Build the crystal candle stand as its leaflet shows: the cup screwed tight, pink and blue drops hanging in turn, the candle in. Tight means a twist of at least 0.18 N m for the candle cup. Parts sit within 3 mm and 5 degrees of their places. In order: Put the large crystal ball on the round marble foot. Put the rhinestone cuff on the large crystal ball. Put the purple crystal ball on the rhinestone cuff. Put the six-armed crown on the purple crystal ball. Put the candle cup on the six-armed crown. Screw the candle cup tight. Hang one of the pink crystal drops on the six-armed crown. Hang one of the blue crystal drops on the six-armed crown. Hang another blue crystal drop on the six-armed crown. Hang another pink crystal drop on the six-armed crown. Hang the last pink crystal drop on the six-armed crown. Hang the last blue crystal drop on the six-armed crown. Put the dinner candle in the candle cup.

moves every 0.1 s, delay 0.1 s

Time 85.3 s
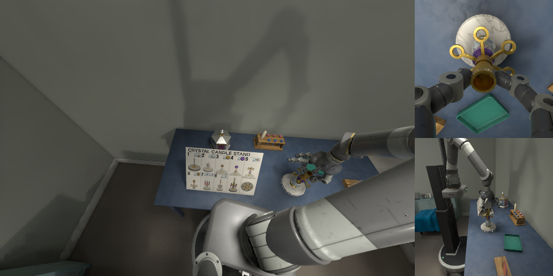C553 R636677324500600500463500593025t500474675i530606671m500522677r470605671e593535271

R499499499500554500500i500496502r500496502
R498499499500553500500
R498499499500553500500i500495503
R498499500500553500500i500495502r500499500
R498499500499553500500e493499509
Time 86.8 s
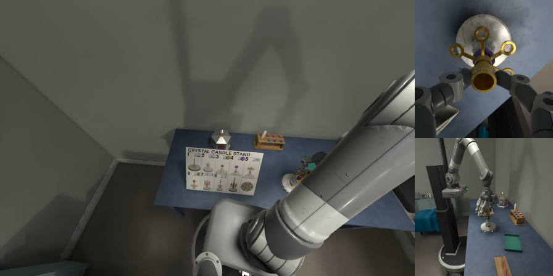C553 R636677323500600500540500409025t500474675i530595676m500523678r470595676e578535290

R500500500500553500500
R500500500500553500500
R500499500500549500500
R500499500500530500500
hold
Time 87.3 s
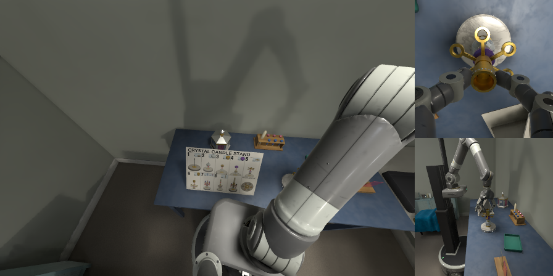C553 R636677323499600500444500417025t500474675i530595676m500523678r470595676e573536297

hold
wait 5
Rt500513496m500478492
Rt500499500m500499500
Rt500498500m500501500
Rt500497500m500502500
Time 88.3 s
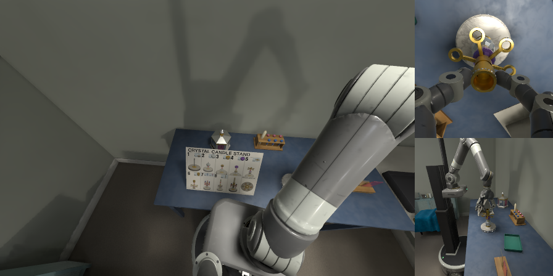C553 R636677323499600500438499422026t500474675i530595676m500523678r470595676e572537298

Rt500497500m500503500
Rt500494500i500508496m500507500r500509496
Ri500516491m500507499r500519490
Ri500517491r500523486
R500500500500501500500i500516490m500502500r500519487
Ri500514490r500510492
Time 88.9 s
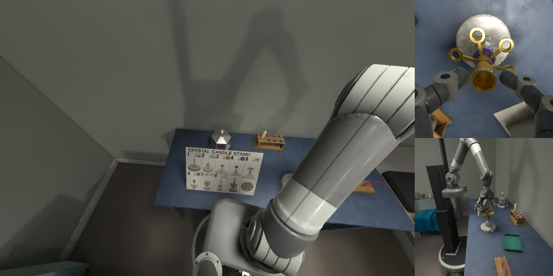C553 R636677323499600500438500422042t500467675i530608669m500532678r470611668e572536298

R500500500500488500500i500511491r500507494
R499500500500465500500i500508493r500504496
R499500500500451500500r500504497
R500499500501448500500
R500499500500447500500i500501499
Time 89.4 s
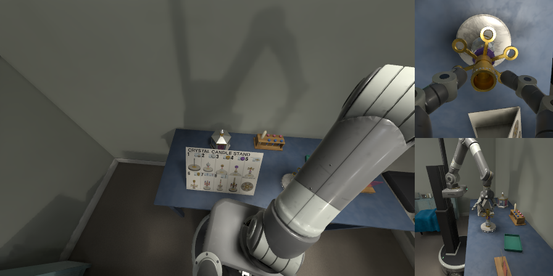C553 R636677323500600500478499402043t500466675i530623658m500532678r470623658e574536295

R500500499500447500500
R500500500500447500500i500501500e512498485
R500500499500447500500
R500499499500448501500
R500500500500448501500
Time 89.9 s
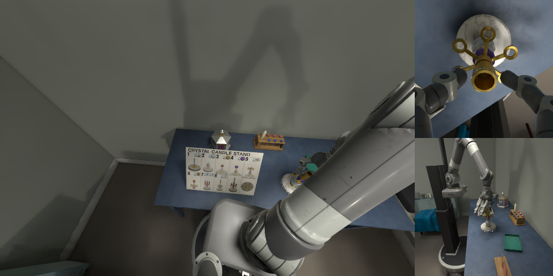C553 R636677323500600499573499431043t500466675i530625656m500532678r470625657e580534287

R500500501500448500500
R500500500500447500500
R500500500500447501500
R500500500500447501500
R499500500500448500500
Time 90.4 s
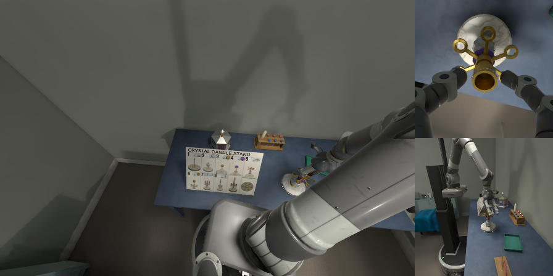C553 R636677324500600499596500527043t500466675i530625657m500532678r470625657e585534281

R499500500500448500500
R500500500500447500500e511502486
R501500500500447500500
R501500499500448500500
R499500500500448501500
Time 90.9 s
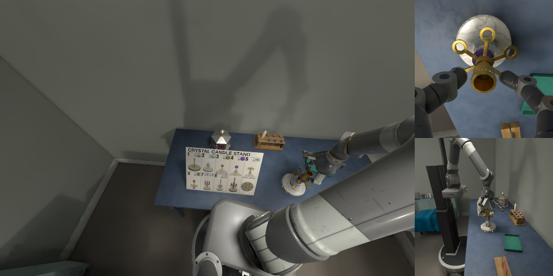C553 R636677324501600500526500597043t500466675i530625657m500532678r470624657e590535274

R499500500500448501500
R501500500500447500500
R500500500500447500500
R500500500500448500500
R500500500500448500500
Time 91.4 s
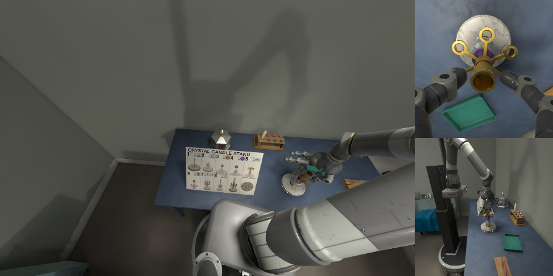C553 R636677324500600500430500572043t500466675i530625657m500532678r470624657e595536268

R500500500500447500500
R501500500500459500500
R501500500500482500500
hold
hold
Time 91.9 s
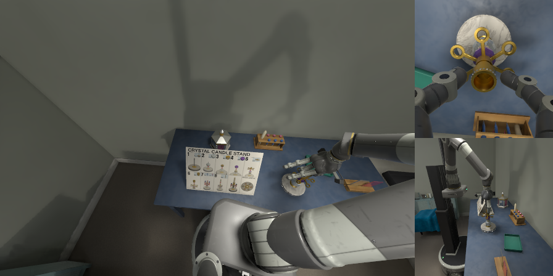C553 R636677323500600500400500502043t500466675i530625657m500532678r470624657e599538264

hold
R500500500500500500500
Rt500503500m500496500
Rt500504500m500495500
Rm500495500
Rt500504500m500495500
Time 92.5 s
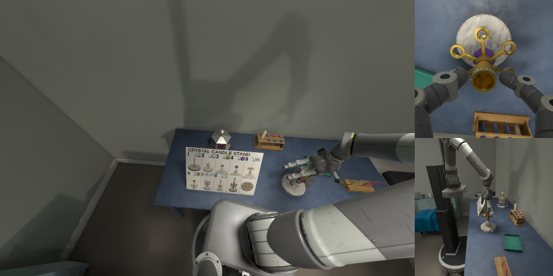C553 R636677323500600500400500502039t500468675i530625657m500530678r470624657e599538264

Rt500504500m500495500
Rt500504500m500495500
Rt500504501m500499500
Rt500499501m500499500
Rt500509497i500498502m500484494r500498502
Rt500518493i500495505m500469487r500494505
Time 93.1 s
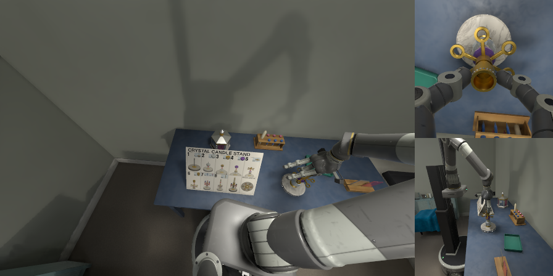C553 R636677323500600500400500502030t500472676i530625657m500525678r470624657e599538264

R500500500500504500500t500526488i500492507m500459479r500493506
R500500500500523500500i500492507m500461480r500492506e498498503
R499500500500543500500t500526489i500492506m500460480r500492506
R499500500500552500500i500491506r500492506
R499500500500553500500i500493505r500492505
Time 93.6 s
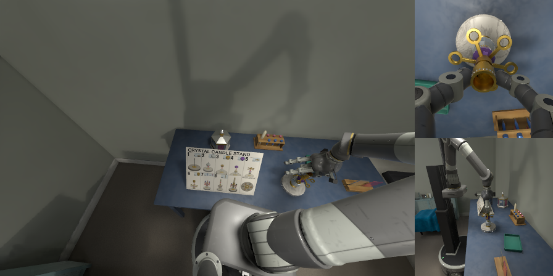C553 R636677323500600500407500536025t500474675i530616665m500522677r470615665e598537266

R499500499500553500500i500492505r500492505
R499500499500553500500i500492505r500492505
R499500499500553500500r500492505
R499501499499553500500i500495503r500492504
R499501499499553500500
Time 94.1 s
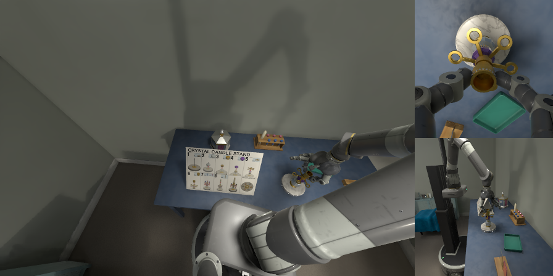C553 R636677324500600501484499599025t500474675i530604672m500522677r470604672e592535272

R499500499500553500500
R498500499500553500500i500498501r500496502e492499508
R498501500500553500500
R498501500500553500500
R498501500499553500500
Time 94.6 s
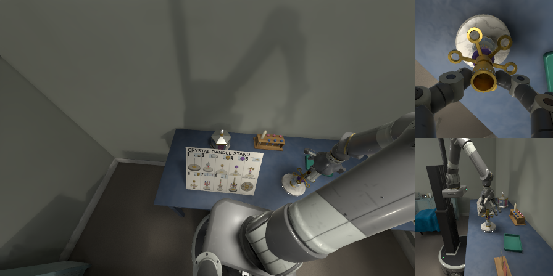C553 R636677324501600500577499564025t500474675i530600674m500523677r470596676e587534278

R498501500499553501500
R498501500500553501500
R498501500500552500500
R498501500500553500500
R498501500500553500500
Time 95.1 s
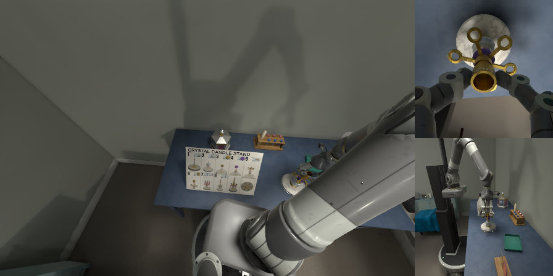C553 R637677324500600500595500468025t500474675i530600674m500522677r470595677e582534285

R498501500500553500500e493501510
R499501500500553501500
R499501500500553501500
R499501500500553500500
R499501500500553500500
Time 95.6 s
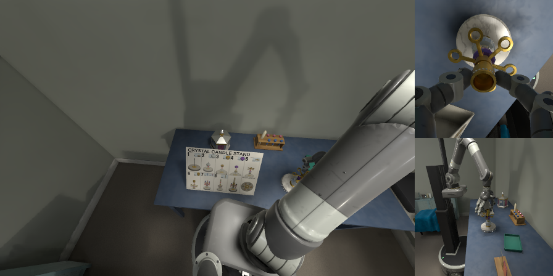C553 R636677323499600500521500402025t500474675i530600674m500522677r470595677e577535291

R499501500500553500500
R499501500500549500500
R499501500500531500500
hold
R500501500500502500500
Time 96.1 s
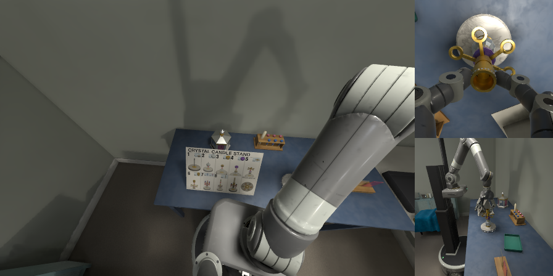C553 R636677323500600500438500421025t500474675i530600674m500522677r470595677e572537298

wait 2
Rt500520492i500499500m500466484
Rt500511498i500503498m500479493r500505497
Rt500486507i500512493m500506505r500515492
Rt500453507i500516490m500541507r500523486
R500502500t500438501i500516489m500563501r500523485
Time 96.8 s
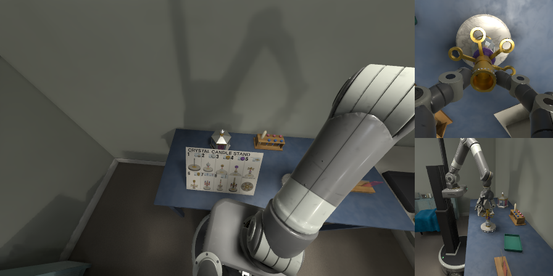C553 R636677323500600500437500422027t500472676i530603673m500523678r470599674e572537298

Rt500445495i500513490m500549499r500516489
Ri500511491m500533494r500509492
Rm500516495r500504496
Rt500496498r500503497
R500498500t500501499m500500498r500504497
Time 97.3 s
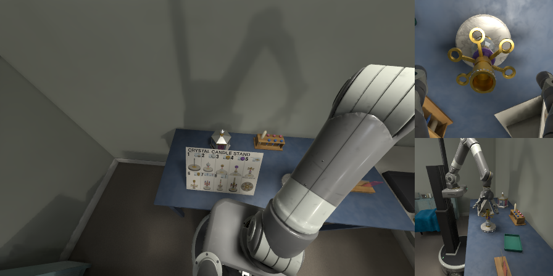C553 R636678323500600500437500422151t500410677i530623658m500585680r470621660e572537298

R499490500t500510499m500489499
R500482503t500510499
R501477515t500511499m500489500
R501478529t500508500m500488500e495499501
R501490541t500507500m500488500
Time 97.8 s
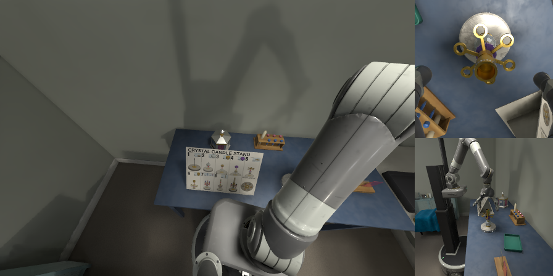C553 R636671326500600501437501422133t500420676i530624657m500577678r470624657e569535297

R501504549500499500500t500506500m500488500
R498512553500493500500t500506500m500488500
R496514553500487500500t500507499m500488500
R498514550500480500500t500508499m500488500
R501514549501475500500t500509500m500488500
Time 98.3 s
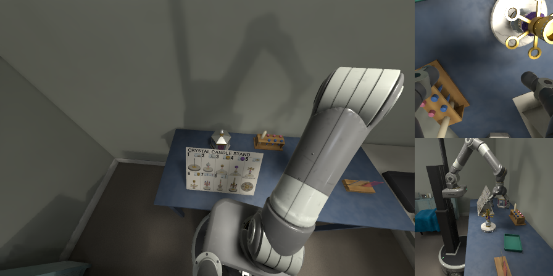C553 R636672352499600499445499416106t500430676i530624657m500559678r470625657e570543309

R501516549501471500500t500509500m500488495
R500518549501468500500t500509500m500488490
R500518549501468500500t500510500m500487483
R501518549502468500500t500510500m500489487
R502519549502469500500t500510500m500489492
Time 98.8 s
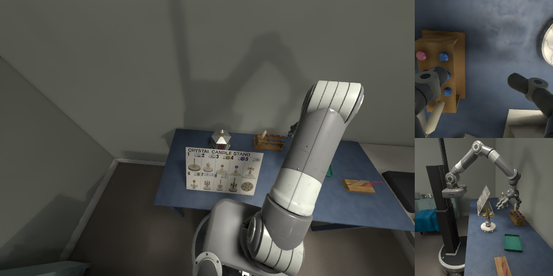C553 R636681379499600498498498400074t500442676i530624657m500539668r470625657e577558322

R501520547501473500500t500511493m500491497
R500520541501479499500t500512489m500496499
R500518532502484499500t500512485m500496500
R500514521502490500500t500513487m500498500
R501511513501494500500t500510491
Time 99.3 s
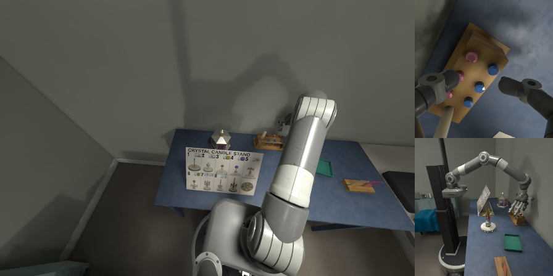C553 R636692403500600499543499410045t500459667i530624657m500528660r470625657e583578332

R501507506t500507496
Rt500505499
Rt500495504m500497499
Rt500503501m500499500
R500501500
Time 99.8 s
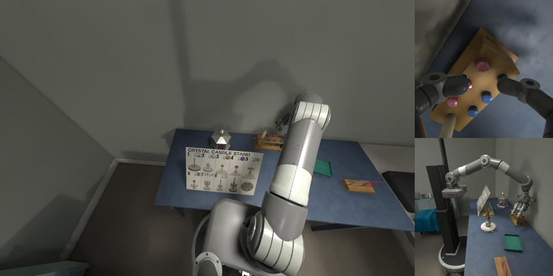C553 R636695407500600499548499412033t500469658i530624657m500526660r470625657e584583334

R501507500m500501500e505503498
R501513500e506507500
R502517500
R502518500
R500515500
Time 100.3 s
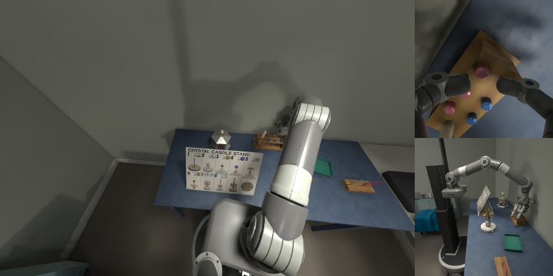C553 R636700407500600499548499412030t500472658i530624657m500525660r470625657e586586334

R500511500
R500505500
hold
hold
R499502501t500503499m500496500
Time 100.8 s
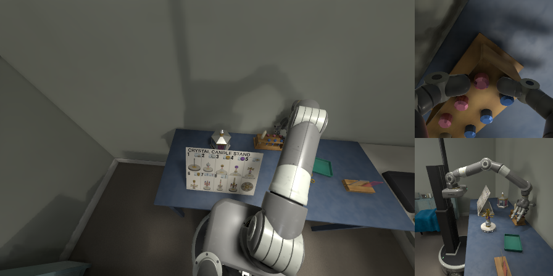C553 R636705407500600499548500412030t500472658i530624657m500525660r470625657e587589335

R499504501t500504499m500495500
R499503501t500504500m500495500
Rt500504500m500495500
Rt500503500m500495500
Rt500503500m500495500
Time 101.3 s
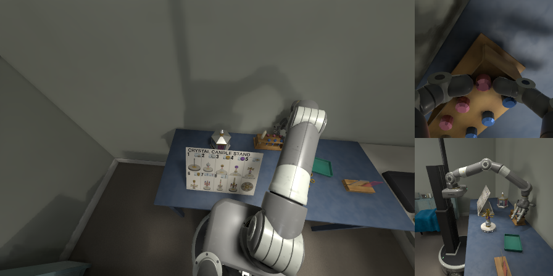C553 R636706407500600499548500412021t500476658i530624657m500520660r470625657e587590335

Rt500504500m500495500
Rt500500499m500499500
Rt500505496i500497503m500490494r500497503
Rt500511493i500493506m500481488r500493506
Rt500516491m500475483r500493506
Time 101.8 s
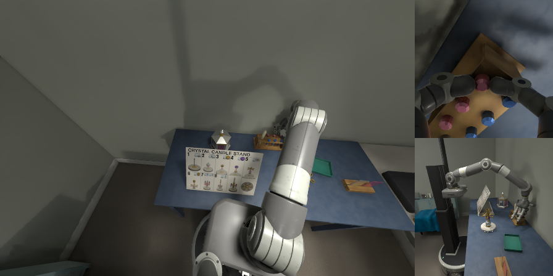C553 R636706407500600499548500412014t500478657i530624658m500516659r470624658e587590335

Ri500492506m500477485r500492506
Rt500516492i500492506m500476485r500492506
R500498500i500492506r500492506
Ri500492505m500475485r500492505
R499498500i500492505r500492505
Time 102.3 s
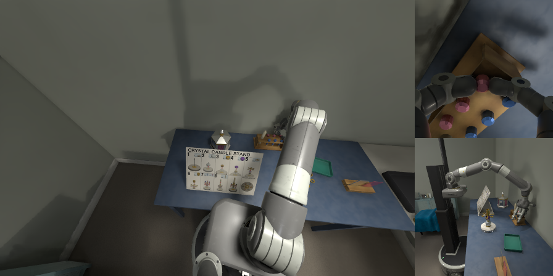C553 R636706407500600499548500412012t500480657i530612667m500515659r470612667e587590335

R499498500i500492505r500492505
R500497501t500515492i500492505r500492505
R500492500
R499484500
R499475500
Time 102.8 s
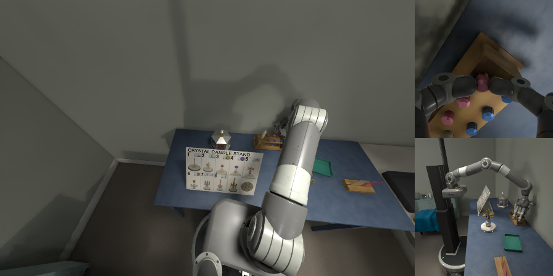C553 R636703407500600499548500412012t500480657i530601674m500515659r470601674e586589335

R499469500
R500467498500499500500
R501467496500498500500
R503468486500493500500
R506471471500486500500
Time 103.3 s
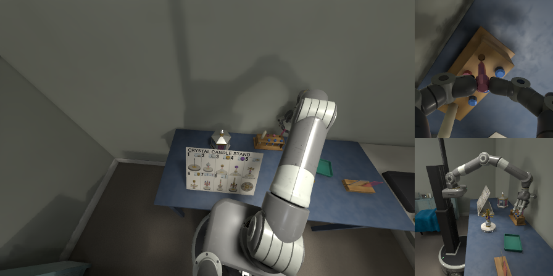C553 R636686406500600500551500414012t500480657i530600675m500515659r470600675e584578332

R507476459499481501500
R506482454499477501500
R504486452499473500500
R503487450499471500500
R505488449499469501500
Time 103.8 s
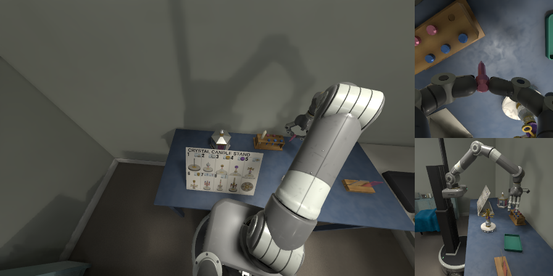C553 R639675382501600500582500443012t500480657i530600675m500515659r470600675e585557317

R509491450499468501500
R511493451499468501500e510480464
R508493451499468500500
R507493450499469500500
R506493449499470501500
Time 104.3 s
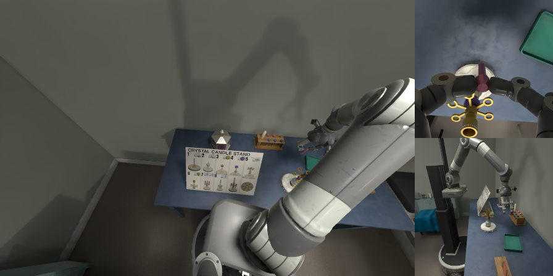C553 R643670355501600500600499502012t500480657i530600675m500515659r470600675e588543297

R506495448499472501500
R507498449499475500500
R505501454499480501500
R504503461500485501500
R503504471500489500500
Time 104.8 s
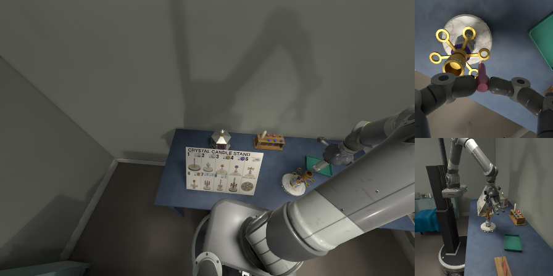C553 R647668328500600500588500547012t500480657i530600675m500515659r470600675e588535280

R502505481499493500500
R500504490
R500503496499499500500
hold
R500500500
